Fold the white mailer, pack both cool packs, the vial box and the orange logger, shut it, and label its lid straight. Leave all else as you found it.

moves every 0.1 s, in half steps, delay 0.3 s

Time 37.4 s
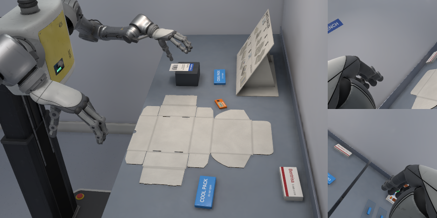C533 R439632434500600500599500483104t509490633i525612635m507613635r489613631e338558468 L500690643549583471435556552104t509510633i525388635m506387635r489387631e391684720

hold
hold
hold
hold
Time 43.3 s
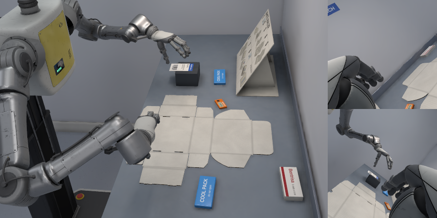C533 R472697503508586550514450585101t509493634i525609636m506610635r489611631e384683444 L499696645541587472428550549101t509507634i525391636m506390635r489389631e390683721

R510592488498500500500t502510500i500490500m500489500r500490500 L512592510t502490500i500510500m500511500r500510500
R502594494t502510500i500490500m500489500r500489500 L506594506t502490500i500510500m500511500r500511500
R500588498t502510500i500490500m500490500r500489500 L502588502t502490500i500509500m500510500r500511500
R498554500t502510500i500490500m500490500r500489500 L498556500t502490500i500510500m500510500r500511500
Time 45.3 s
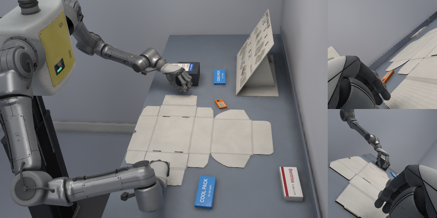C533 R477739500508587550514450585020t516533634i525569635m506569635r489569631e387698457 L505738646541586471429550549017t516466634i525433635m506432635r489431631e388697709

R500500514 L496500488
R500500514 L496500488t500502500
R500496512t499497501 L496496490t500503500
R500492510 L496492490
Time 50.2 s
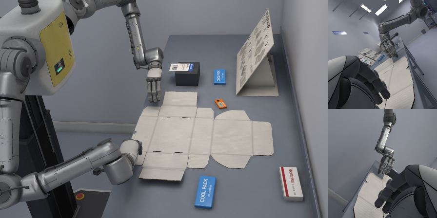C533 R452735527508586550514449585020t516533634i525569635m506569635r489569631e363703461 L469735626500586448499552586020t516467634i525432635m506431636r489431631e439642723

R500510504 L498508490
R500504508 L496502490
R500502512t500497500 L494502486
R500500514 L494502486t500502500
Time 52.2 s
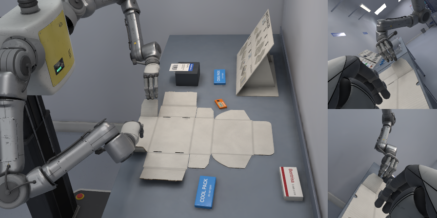C533 R454723538508587549514450586016t516537633i525569635m506569635r489569631e370703461 L468723614501586450500550586015t516463633i525432635m506431636r489431631e441639722

R487542440t498491502 L507542558t498510502
R491562452t498492502 L507562546
R495560474 L503562524t499505501
R496538492500500500500 L502538508
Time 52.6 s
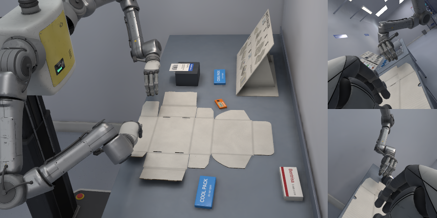C533 R453722533508586550514449585012t517541632i525569635m506569635r489569631e367701459 L468721619501586448500552586011t517459633i525432635m506431636r489431631e438636724

Rt500499500 L498512502
hold
hold
hold
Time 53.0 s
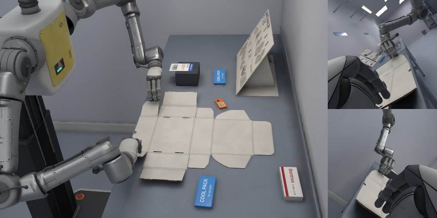C533 R452733527508586551514448585020t516533634i525569635m506569635r489569631e363702460 L470733625500585448500552585020t516467634i525432635m506431636r489431631e439642723

hold
R502514500 L498514496
R504526502 L496526492
R504526508 L496526486500498500500
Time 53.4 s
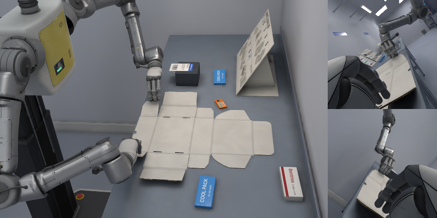C533 R452733527508586551514449585020t516533634i525569635m506569635r489569631e363702460 L469733625501585448500552585020t516468634i525432635m506431636r489431631e439641723

R502514514 L496514484e508516492
R500494516 L494494484
R500472516 L492472482
R501452526 L493452474
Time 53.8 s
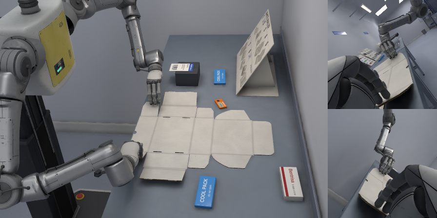C533 R453737527508586551514449585020t516532634i525569635m506569635r489569631e364703461 L469737624501585448499552585020t516468634i525432635m506431636r489431631e439645722

R503442538 L491442462
R507446554 L489444446
R509456566 L487456432
R510476576 L486476424
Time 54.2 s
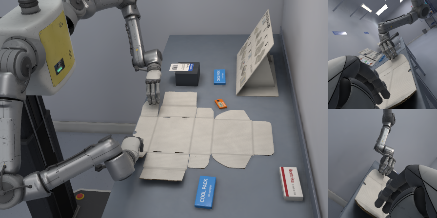C533 R454731533508586550514449585020t516532634i525569635m506569635r489569631e367704461 L468731618501586448499552586020t516468634i525432635m506431636r489431631e440643722

R510498578t500501500e533532545 L486498422
R510518574e527534551 L486518426t500499499
R507532566t500501500e519530548 L487530434t500498499
R505538550t500501500e511524540 L489536450
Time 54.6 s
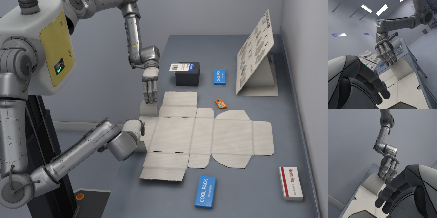C533 R456724545508586550514449585021t515532634i525569635m506569635r489569631e372706465 L466724606501586449499551586021t515468635i525432635m506431636r489431631e441646721

R503538534e505518530 L493538466t500499500
R500532520e502512522 L494532478
R498524512 L494524486
R498514506 L496512494
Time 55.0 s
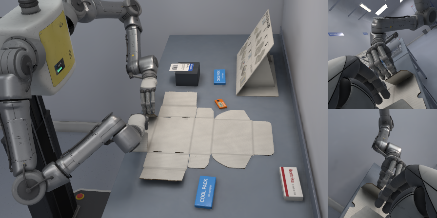C533 R458730559508586550514449585020t516533634i525569635m506569635r489569631e376712474 L464730592501586448499552586020t516467634i525432635m506431636r489431631e443661714

R498498500 L498496498
R498454498 L498456500500502500500
R500414494 L502416504500504500500t500501501
R512400484 L514400508500506500500
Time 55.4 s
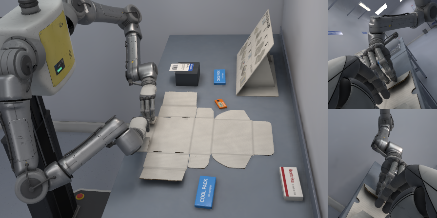C533 R458735562508586551514449585019t516533634i525569635m506569635r489569631e376714477 L463735589501585448499552585019t516466634i525432635m506431636r489431631e443668712

R527410473t500499500e553478475 L534410515500506500500
R551442453e557474475 L561444525500506500500
R571476438e557472475 L587476536500506500500
R584496428e559470477 L599494540500506500500
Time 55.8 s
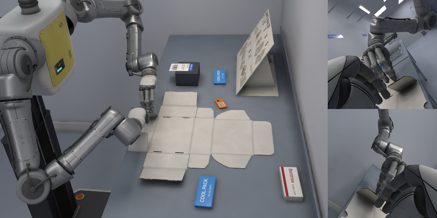C533 R460719560509586550514449585019t516533634i525569635m506569635r489569631e383710472 L466719591500586448502552586020t516467635i525432635m506431636r489431631e449650714

R584500428e558470481 L601500542500506500500
R582500428e558470487 L599500542502506500500
R580500428 L599500540502506500500
R580500430 L599500540
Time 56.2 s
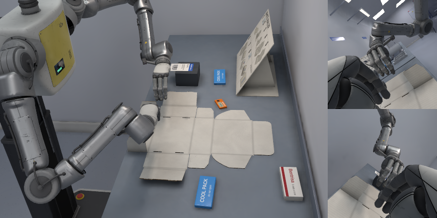C533 R473714549508586551514449585020t516532634i525569635m506569635r489569631e392706468 L481714597498585448505552585020t516467635i525432635m506431636r489431631e458635710

R582502430 L597502540500504500500
R582502430 L599504540500504500500
R578506430 L597508538502504500500e543516443
R565532441498500500500 L579534532502506500500e541538437
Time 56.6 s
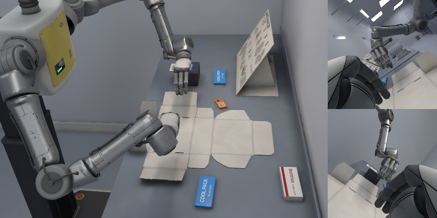C533 R493715532508585551514448584020t516532634i525569635m506569635r489569631e407698466 L506714607495585448508552585020t516467635i525432635m506431636r489431631e468628700

R549562457 L558564523502506498500e535566437
R525588477 L530590513500504498500e523588442
R506594492 L508596504500504498500
R496564500 L496566498
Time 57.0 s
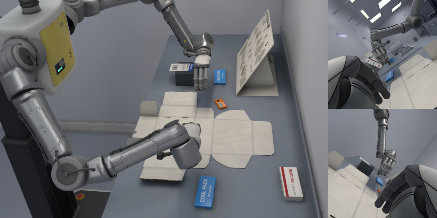C533 R507718519508585551514448584020t516532634i525569635m506569635r489569631e417693467 L523717614493585448511552585020t516467635i525432635m506431636r489431631e474632692

hold
hold
L494498500
hold
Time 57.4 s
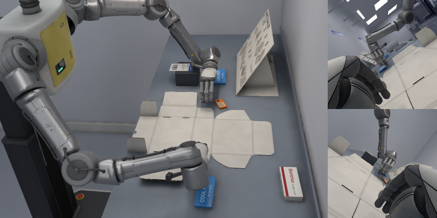C533 R511735516507585551514448584020t516532634i525569635m506569635r489569631e421694472 L527734616491585448514552584020t516467635i525432635m506431636r489431631e477647682

L498500500
hold
L496500500
hold
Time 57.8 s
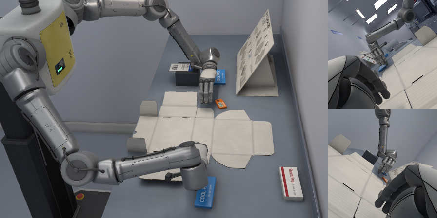C533 R511735516508586551514449585020t516532634i525569635m506569635r489569631e421694472 L527735616492586449514552584020t516467635i525432635m506431636r489431631e477648682

R496498500
hold
hold
R498514504 L498512496
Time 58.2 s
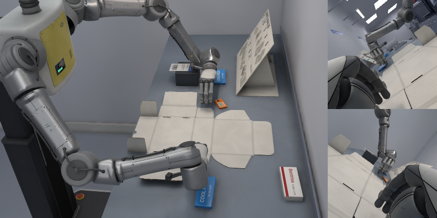C533 R511735516508586551514449585020t516532634i525569635m506569635r489569631e421694472 L527735616492586449514552584020t516467635i525432635m506431636r489431631e477648682

R500526508 L498524494
R500522510 L496522492
R500508508 L496510492
R498502510 L494502490t500501500
R498502512 L494500486
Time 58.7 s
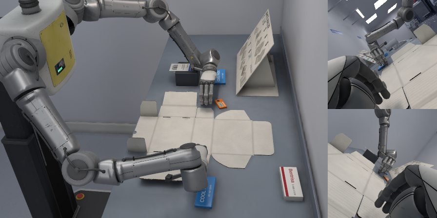C533 R511738517508586551514449585020t516532634i525569635m506569635r489569631e421695474 L527738615492585449514552584020t516467635i525432635m506431636r489431631e477650681

R500502514 L494500484t500503500
R500500514t499497501 L494498484
R500494512 L496494488
R500490510 L496490492
